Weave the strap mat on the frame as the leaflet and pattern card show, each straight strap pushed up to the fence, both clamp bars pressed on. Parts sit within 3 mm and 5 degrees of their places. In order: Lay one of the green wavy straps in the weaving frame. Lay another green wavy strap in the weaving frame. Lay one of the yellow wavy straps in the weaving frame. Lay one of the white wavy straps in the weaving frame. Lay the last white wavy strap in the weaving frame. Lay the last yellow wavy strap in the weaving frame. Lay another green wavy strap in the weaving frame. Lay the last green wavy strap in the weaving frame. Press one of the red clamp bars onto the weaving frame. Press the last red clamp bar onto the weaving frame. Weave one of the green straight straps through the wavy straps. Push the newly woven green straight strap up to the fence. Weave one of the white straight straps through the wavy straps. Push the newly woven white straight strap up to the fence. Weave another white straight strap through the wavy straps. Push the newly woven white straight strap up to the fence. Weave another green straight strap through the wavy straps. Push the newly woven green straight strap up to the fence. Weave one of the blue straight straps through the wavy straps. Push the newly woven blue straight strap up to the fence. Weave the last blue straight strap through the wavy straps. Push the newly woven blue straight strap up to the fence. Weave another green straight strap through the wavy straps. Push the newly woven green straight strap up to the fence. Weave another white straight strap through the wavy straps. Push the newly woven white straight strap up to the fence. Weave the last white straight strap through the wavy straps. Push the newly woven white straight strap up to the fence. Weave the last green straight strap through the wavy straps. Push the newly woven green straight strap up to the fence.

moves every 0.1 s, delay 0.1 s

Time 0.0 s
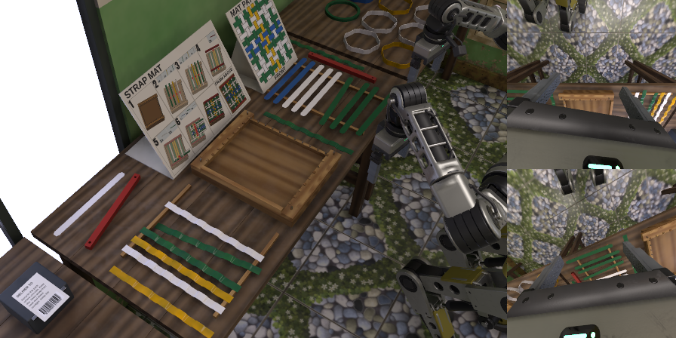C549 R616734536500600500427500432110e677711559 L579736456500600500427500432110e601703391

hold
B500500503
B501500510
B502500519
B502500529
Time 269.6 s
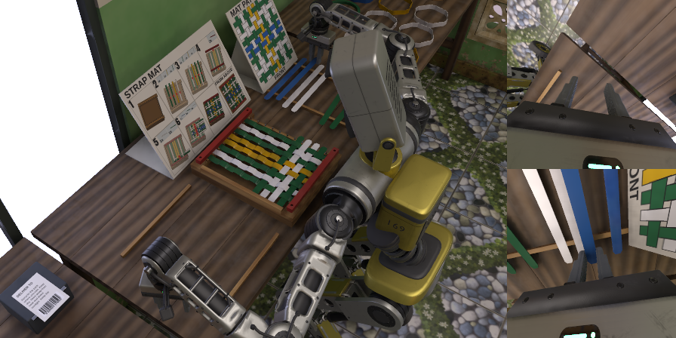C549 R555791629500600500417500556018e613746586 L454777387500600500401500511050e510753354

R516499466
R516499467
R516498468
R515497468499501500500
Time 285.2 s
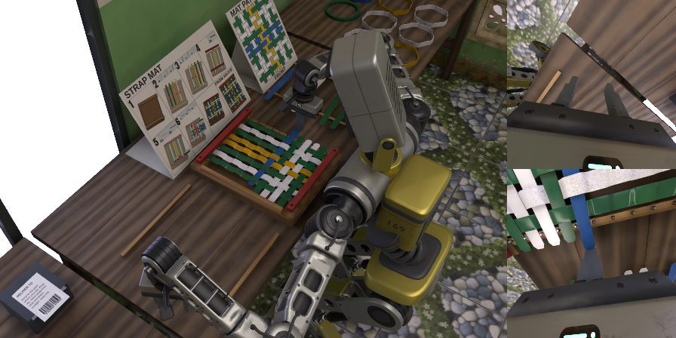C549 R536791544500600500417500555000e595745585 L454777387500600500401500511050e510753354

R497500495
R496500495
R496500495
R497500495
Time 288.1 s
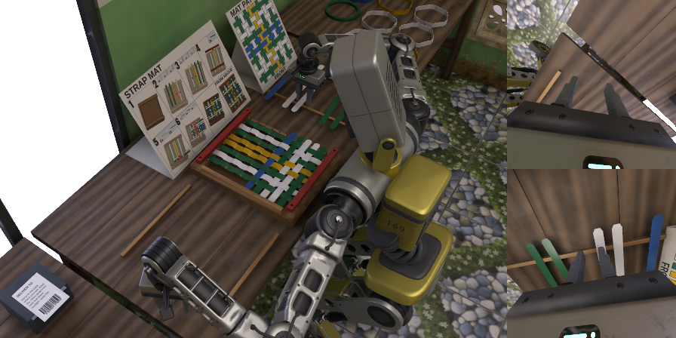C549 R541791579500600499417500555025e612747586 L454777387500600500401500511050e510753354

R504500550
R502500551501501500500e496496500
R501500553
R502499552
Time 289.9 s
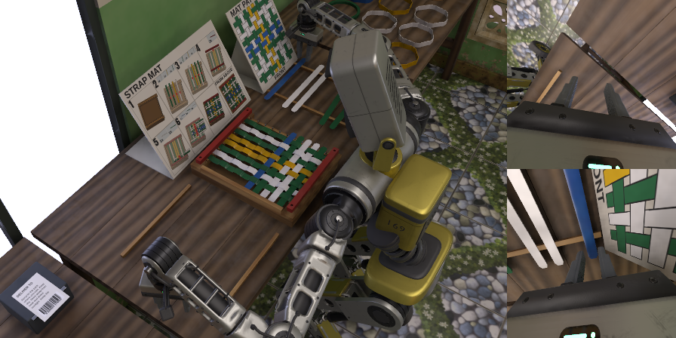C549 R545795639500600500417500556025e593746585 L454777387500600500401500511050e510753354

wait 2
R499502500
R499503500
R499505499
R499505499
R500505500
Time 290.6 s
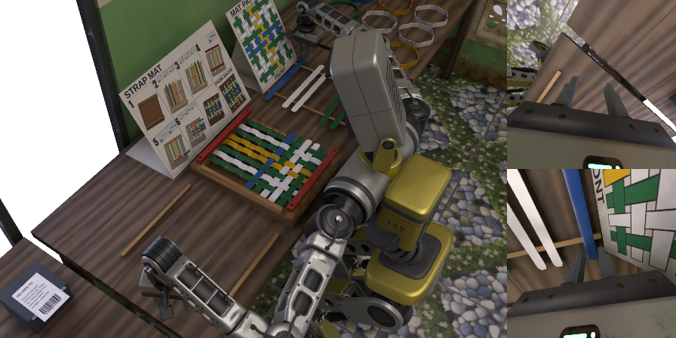C549 R545796639500600500417500556025e593747585 L454777387500600500401500511050e510753354

R499505500
R500505501
R500504501
hold
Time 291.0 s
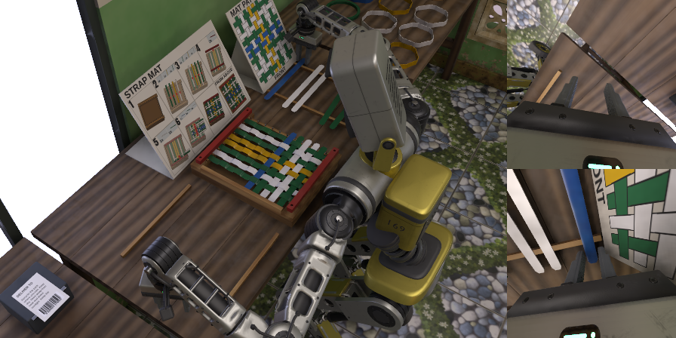C549 R545798639500600500417500556025e593748585 L454777387500600500401500511050e510753354

hold
hold
R500500500500500500489
hold
hold
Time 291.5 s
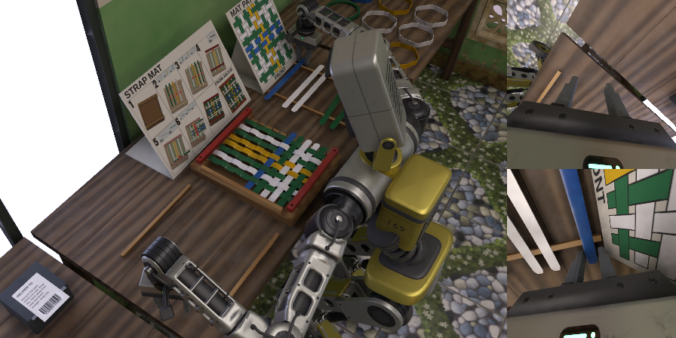C549 R545799639500600500417500556025e593748585 L454777387500600500401500511050e510753354

hold
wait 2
R500493500
R500486499
R502482494
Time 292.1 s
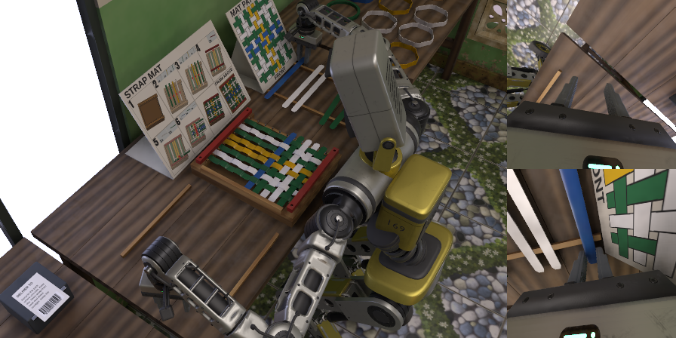C549 R545797639500600500417500556018e593748585 L454777387500600500401500511050e510753354

R506483488
R512487478
R516493470
R519498467
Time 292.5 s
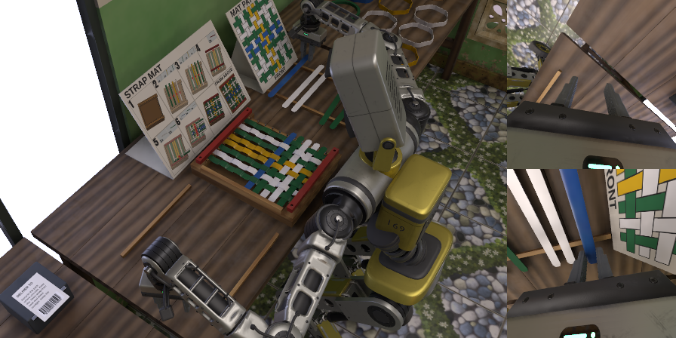C549 R548791632500600501417499556018e601746586 L454777387500600500401500511050e510753354

R519500467
R518499468
R517498469
R517497468
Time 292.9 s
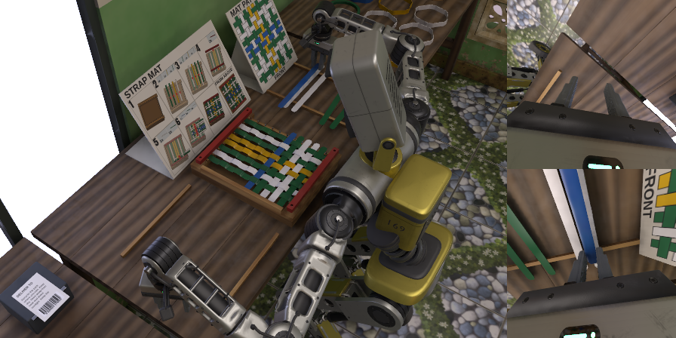C549 R556790618500600501417499556018e618747585 L454777387500600500401500511050e510753354

R518496467
R514498465
R508500465
R499501469
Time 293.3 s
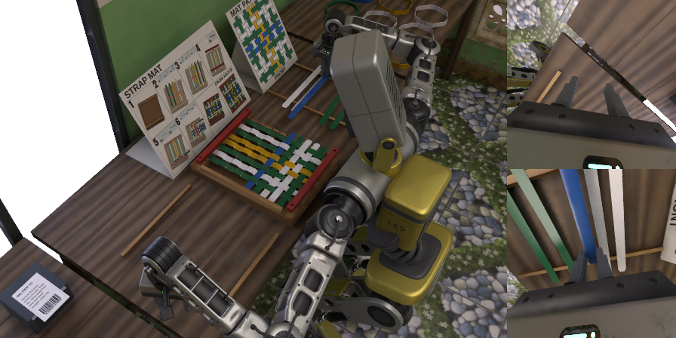C549 R563789605499600501417499556018e630747582 L454777387500600500401500511050e510753354

R492501475
R490502481
R492503487
R495502493
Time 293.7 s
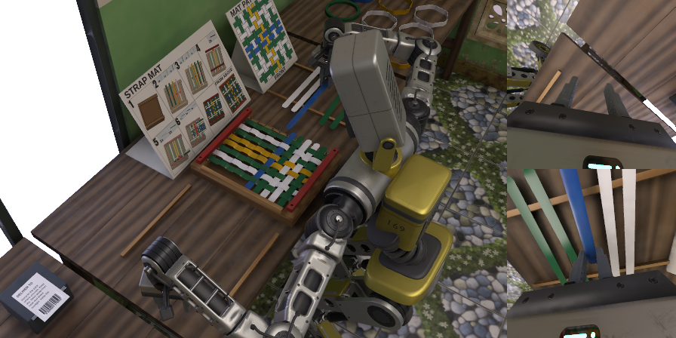C549 R560789593500600500417500556018e631748582 L454777387500600500401500511050e510753354

hold
hold
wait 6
R499501497
R497501495
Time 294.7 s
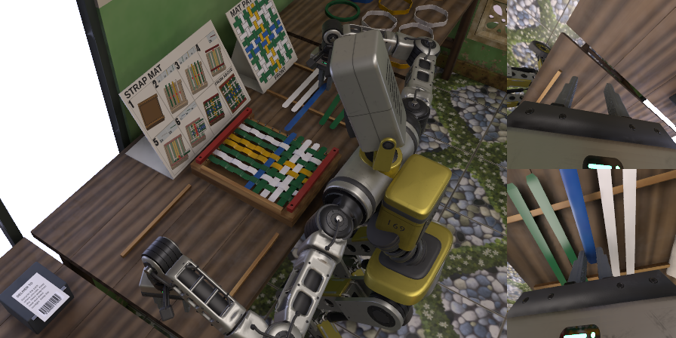C549 R559790592500600500417500556018e630748582 L454777387500600500401500511050e510753354

R496501494
R496502494
R497502495500501500500
hold
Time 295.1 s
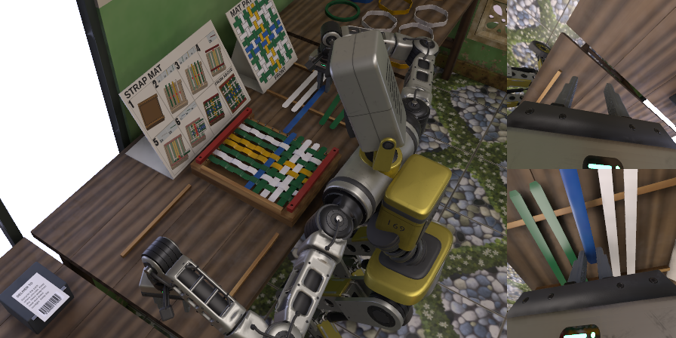C549 R558790590500600500417500556018e629748583 L454777387500600500401500511050e510753354

R499501499
R500501500
hold
hold
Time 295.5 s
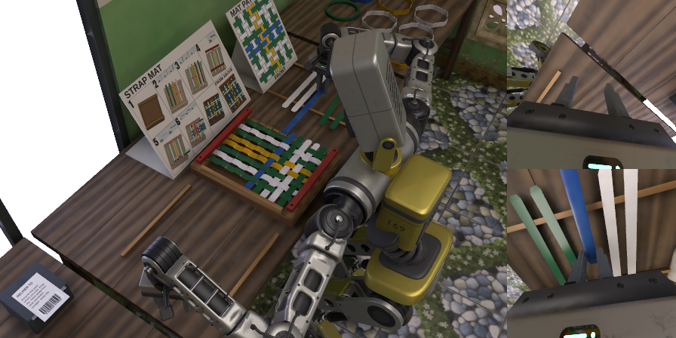C549 R558791589500600500418500557018e629748583 L454777387500600500401500511050e510753354

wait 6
R499500498e499496500 Le499500500
R497500496
R496500495
R497500496
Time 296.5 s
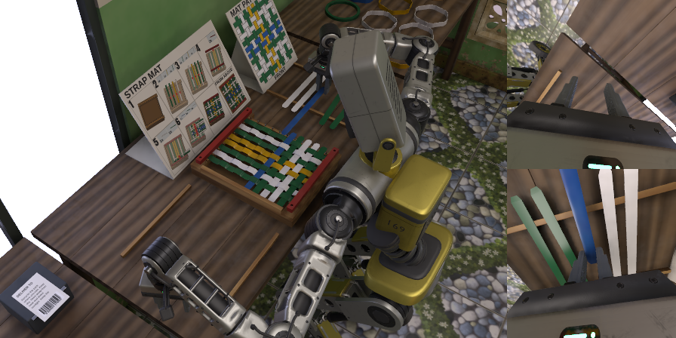C549 R557791589500600500418500557018e628747583 L454777387500600500401500511050e510753354

R497500496
R497500495
R497500495
R497500496
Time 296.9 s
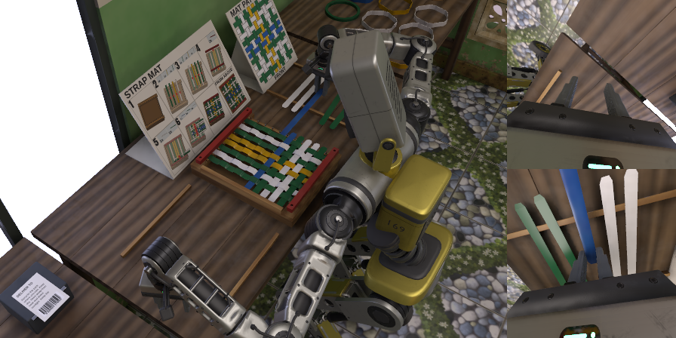C549 R556791587500600500418500557018e627747583 L454777387500600500401500511050e510753354

R497500496
R497500496
R497501495
R497501495
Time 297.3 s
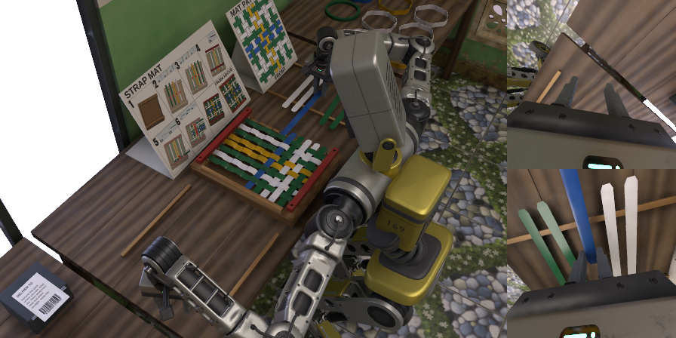C549 R555791585500600500418500557018e626747583 L454777387500600500401500511050e510753354

R497500495
R497500496
R497500496
R497500495
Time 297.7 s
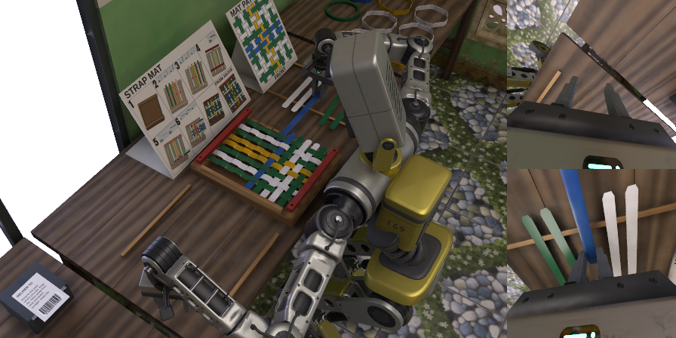C549 R553791583500600500418500557018e625747584 L454777387500600500401500511050e510753354

R497500495
R497500495
R496501495
R496501495
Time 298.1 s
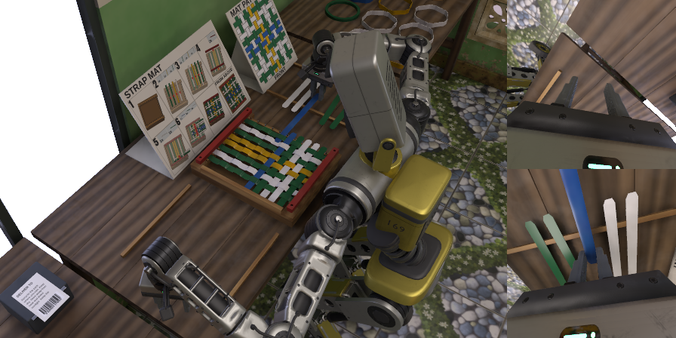C549 R552791581500600500418500557018e623747584 L454777387500600500401500511050e510753354

R497500496
R497500496
R497500496
R496500495
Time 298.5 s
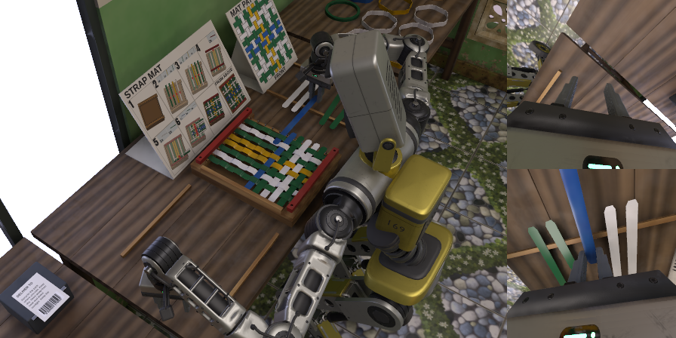C549 R551791579500600500418500557018e622747584 L454777387500600500401500511050e510753354

R496500495
R497500496
R497500496
R496500496
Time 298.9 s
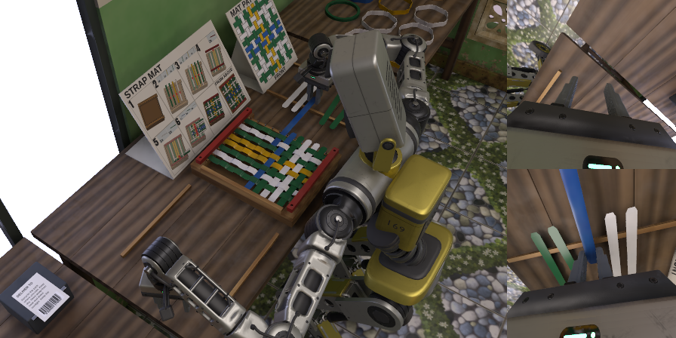C549 R549791577500600500418500557018e620747585 L454777387500600500401500511050e510753354

R496500495
R497500495
R497500495
R497500495
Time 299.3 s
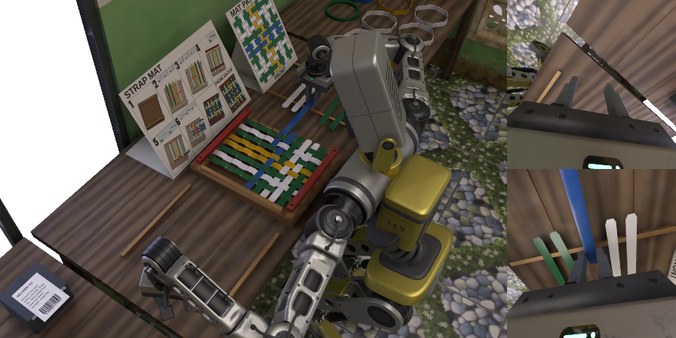C549 R547791575500600500418500557018e618747585 L454777387500600500401500511050e510753354

R497500495
R497500495
R497500494
R497500494
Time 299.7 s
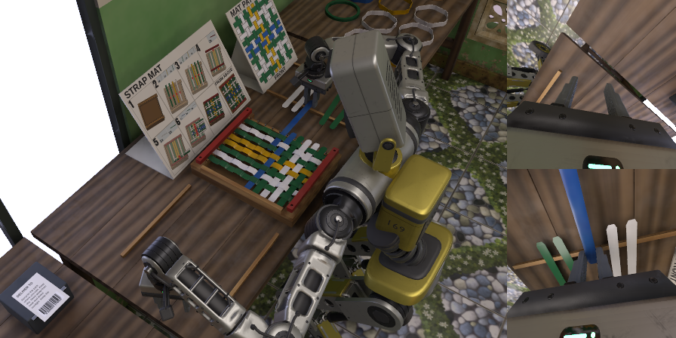C549 R546791572500600500418500557018e616747585 L454777387500600500401500511050e510753354

R497500495
R497500496
R497500495
R497500495
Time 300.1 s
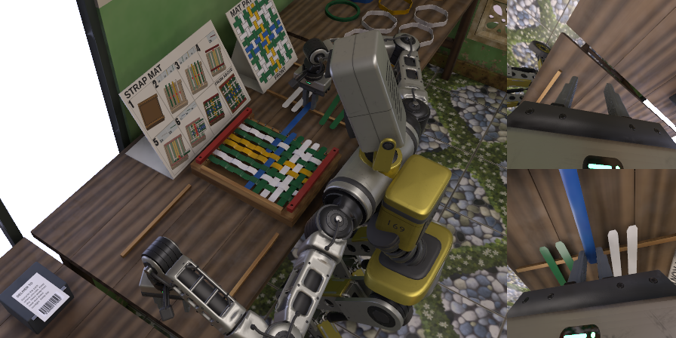C549 R545791570500600500418500557018e615747586 L454777387500600500401500511050e510753354

R496500495
R496500495
R497500495
R497500495
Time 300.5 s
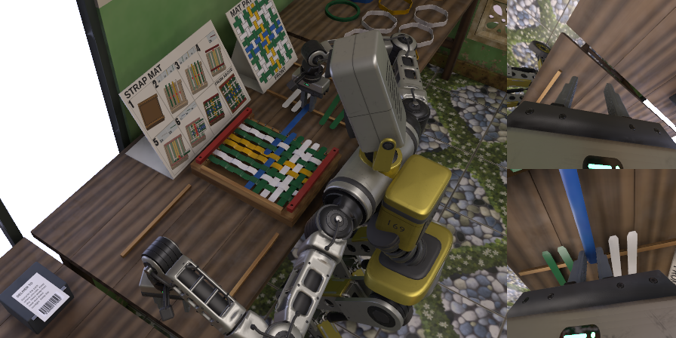C549 R543791568500600500418500557018e613747586 L454777387500600500401500511050e510753354

R496500495
R496500496
R497500496
R498500495
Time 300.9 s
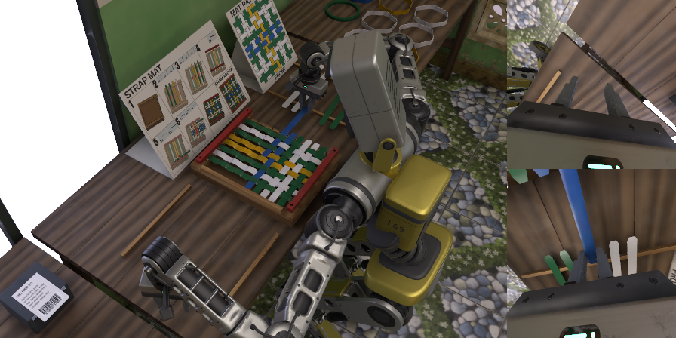C549 R542791566500600500418500557018e610747586 L454777387500600500401500511050e510753354

R497500495
R497499495
R497499495
R497499495
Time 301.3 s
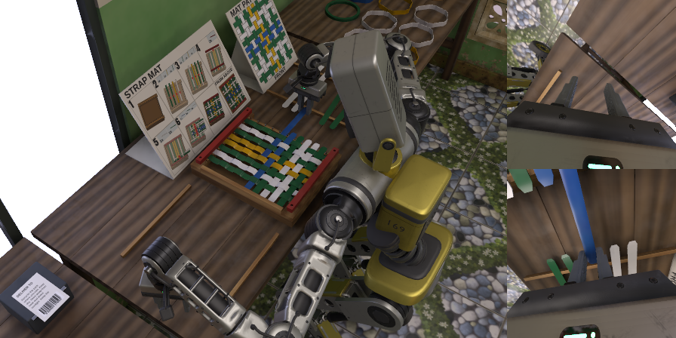C549 R541791564500600500418500557018e609747586 L454777387500600500401500511050e510753354

R497500495
R497500495
R497500495
R497500495
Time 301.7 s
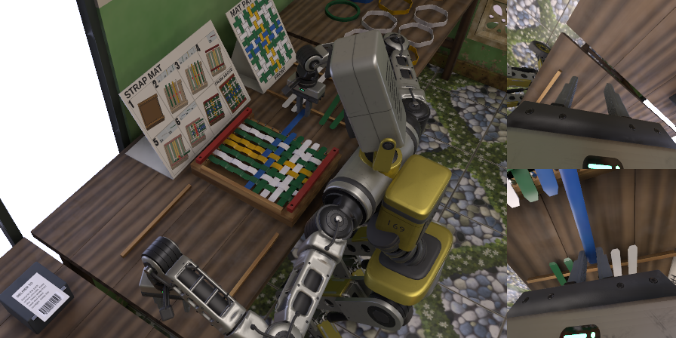C549 R539791562500600500418500557018e607747586 L454777387500600500401500511050e510753354

R497500495
R496500495e496496500
R496500495
R497499496
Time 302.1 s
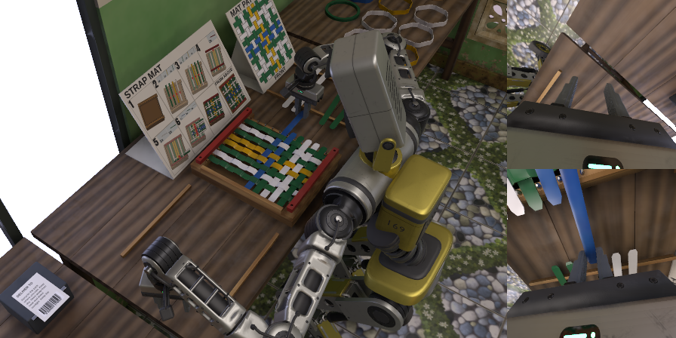C549 R538791559500600500418500557018e604746586 L454777387500600500401500511050e510753354

R497500496
R497500495
R497500495
R497500495
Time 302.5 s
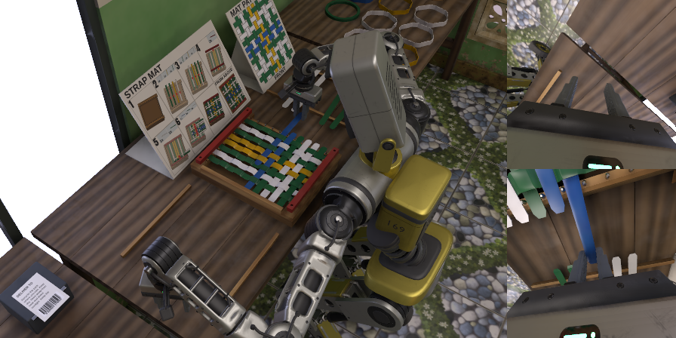C549 R536791557500600500418500557018e602745586 L454777387500600500401500511050e510753354

R497500495
R497500495
R497500495
R497501495499499500500
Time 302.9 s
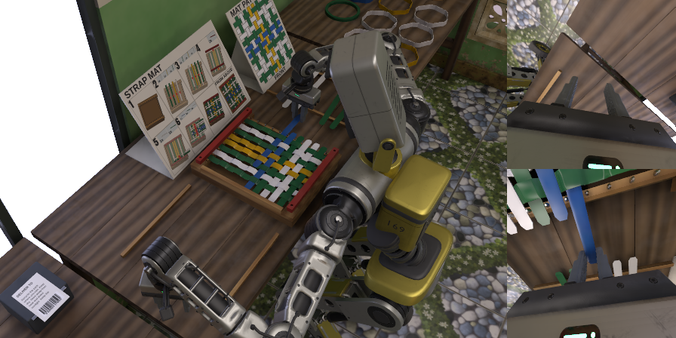C549 R535791555500600500418500557018e600745586 L454777387500600500401500511050e510753354

R497501495
R497500495
R497500494
R497500494
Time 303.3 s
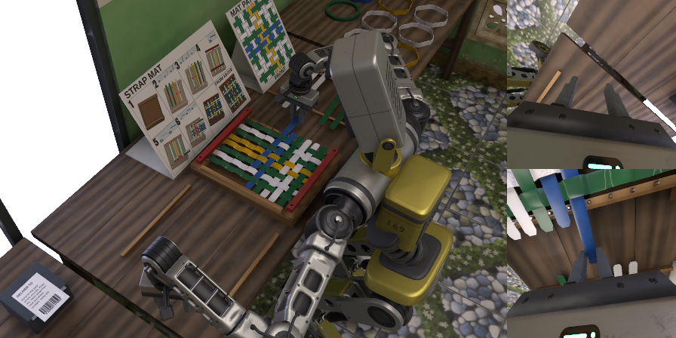C549 R534791553500600499417500556018e598745586 L454777387500600500401500511050e510753354

R497500495
R497500495
R497500495
R497500495
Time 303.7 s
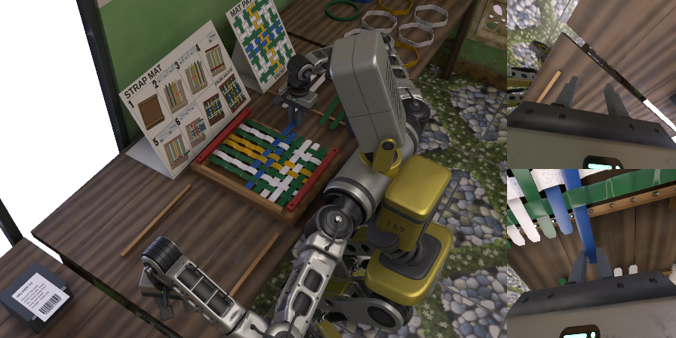C549 R533791551500600499417500556018e596745585 L454777387500600500401500511050e510753354

R497500495
R497500495
R497500495
R497500495
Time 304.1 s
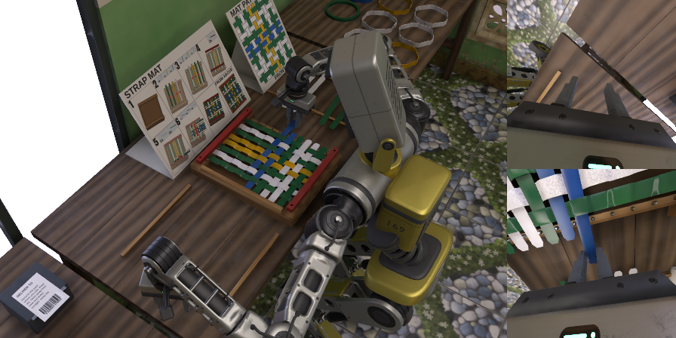C549 R531791549500600499417500556018e593745585 L454777387500600500401500511050e510753354

R497500496
R497500496
R496500496
R496500496
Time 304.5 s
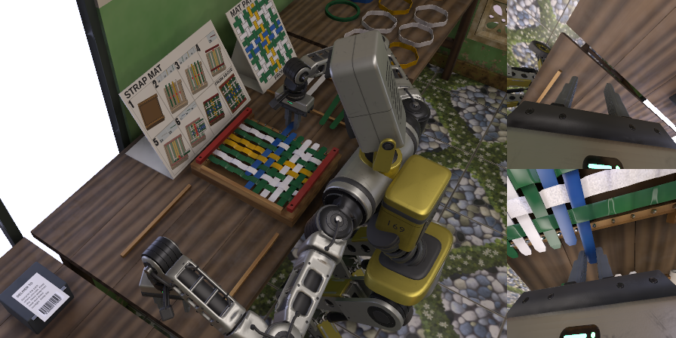C549 R530791547500600499417500556018e591745584 L454777387500600500401500511050e510753354

R497500497
R499500498
hold
hold
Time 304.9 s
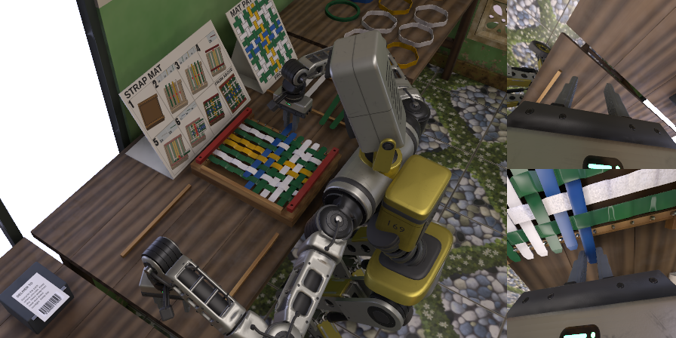C549 R528791546500600499417500556018e589745584 L454777387500600500401500511050e510753354

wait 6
R499500500500500500514
R499500500500500500506
R500500500
hold
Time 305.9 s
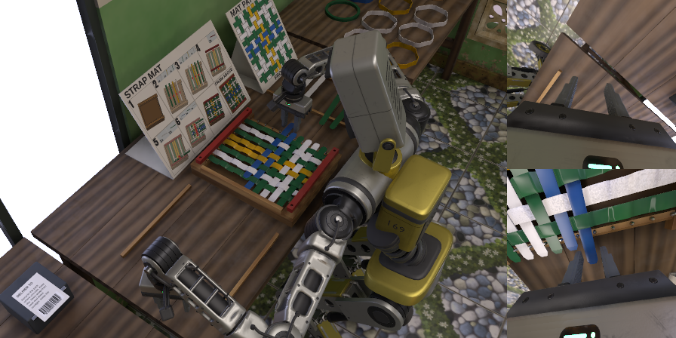C549 R528791546500600499417500556032e589745584 L454777387500600500401500511050e510753354

R503500503
R506499510
R509499515
R510500515
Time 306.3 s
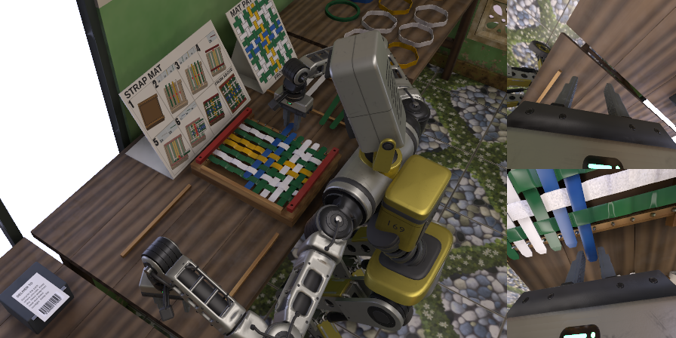C549 R530791547500600499417500556024e591745584 L454777387500600500401500511050e510753354

R508500511
R504500506
hold
hold
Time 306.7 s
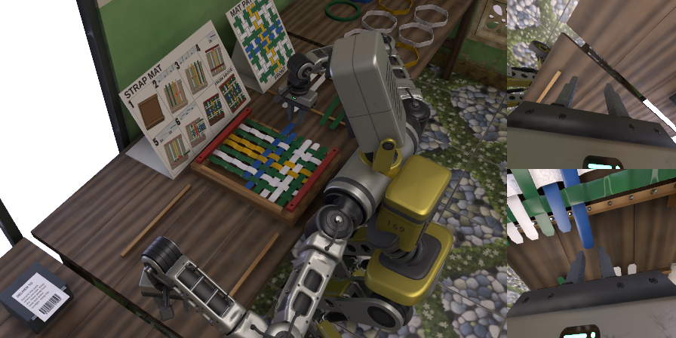C549 R533791552500600499417500556024e596746585 L454777387500600500401500511050e510753354

R500500500501500500476
hold
hold
hold
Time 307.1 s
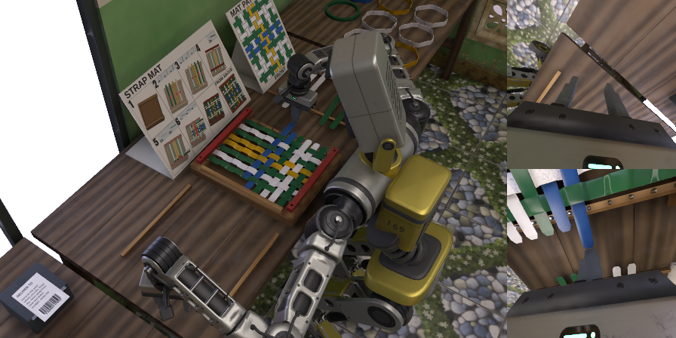C549 R533791552500600500417500556000e596746585 L454777387500600500401500511050e510753354

R500500499
R498500498
R497500497
R496500496
R497499496
